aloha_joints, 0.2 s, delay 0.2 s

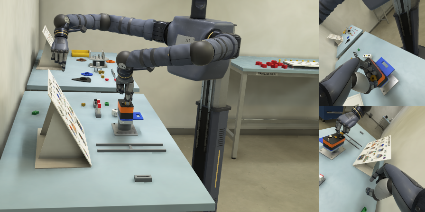R joints 95 59 -93 84 117 -63 -44, 579 -288 1088, 0 0 -100, 45 89 0, 10, tips 16 29 125, 15 65 125, 7 44 74, -10 40 66, -21 39 60. L joints 92 31 -103 95 126 -64 -75, 439 40 997, 1 0 -100, 60 80 1, 13, tips 16 -32 124, 24 -60 125, 6 -61 125, -10 -43 56, -22 -41 51. Torso joints 757. Base. Camera 1465 1550 1490, -60 -76 -27, -79 60 8
[1.598, 0.539, -1.802, 1.664, 2.205, -1.109, -1.317, 0.14, 0.016, -0.032, 0.124, 0.024, -0.060, 0.125, 0.006, -0.061, 0.125, -0.010, -0.043, 0.056, -0.022, -0.041, 0.051, 1.665, 1.037, -1.627, 1.465, 2.047, -1.106, -0.768, 0.11, 0.016, 0.029, 0.125, 0.015, 0.065, 0.125, 0.007, 0.044, 0.074, -0.010, 0.040, 0.066, -0.021, 0.039, 0.060, 0.757, 0.000, 0.000, 0.000]

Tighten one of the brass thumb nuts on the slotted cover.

[1.586, 0.262, -1.793, 1.391, 2.203, -1.633, -2.026, 0.00, 0.016, -0.049, 0.119, 0.023, -0.051, 0.122, 0.006, -0.054, 0.122, -0.010, -0.044, 0.055, -0.022, -0.041, 0.051, 1.663, 1.039, -1.627, 1.468, 2.047, -1.104, -0.769, 0.11, 0.016, 0.029, 0.125, 0.015, 0.064, 0.125, 0.007, 0.044, 0.074, -0.010, 0.040, 0.065, -0.021, 0.039, 0.060, 0.758, 0.000, 0.000, 0.000]
